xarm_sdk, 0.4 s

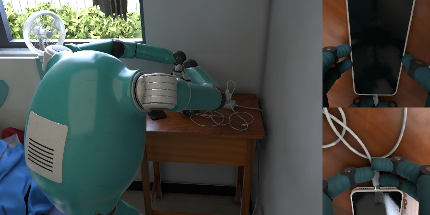R 537 -65 746, -6 -6 -100, -92 40 3, 0, tips 0 -11 128, 12 3 130, -12 10 129. L 581 29 763, 0 0 -100, 89 -45 0, 68, tips 0 44 145, 12 -41 147, -12 -41 147. Base. Camera -654 -791 1585, 69 53 -50, 58 -81 -5
right.set_servo_cartesian([536.9, -65.2, 746.3, 178.1, -4.9, -113.4])
right.set_gripper_position(1)
right.move_thumb(0.0, -10.8, 127.7)
right.move_index(11.5, 2.9, 129.9)
right.move_middle(-11.5, 10.0, 129.1)
left.set_servo_cartesian([580.6, 28.9, 762.6, 179.9, -0.2, 63.4])
left.set_gripper_position(460)
left.move_thumb(0.0, 44.4, 145.2)
left.move_index(11.5, -41.1, 146.6)
left.move_middle(-11.5, -40.8, 146.6)
base.move(0.0, 0.0, 0.0)

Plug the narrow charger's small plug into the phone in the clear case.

right.set_servo_cartesian([537.0, -65.0, 745.1, 178.0, -4.9, -113.3])
right.set_gripper_position(0)
right.move_thumb(0.0, 1.3, 120.9)
right.move_index(11.5, -7.0, 123.6)
right.move_middle(-11.5, -0.9, 124.3)
left.set_servo_cartesian([582.5, 32.9, 761.7, 180.1, -0.2, 63.4])
left.set_gripper_position(359)
left.move_thumb(0.0, 13.0, 138.4)
left.move_index(11.5, -17.1, 142.6)
left.move_middle(-11.5, -14.1, 141.7)
base.move(0.1, 0.0, 0.0)
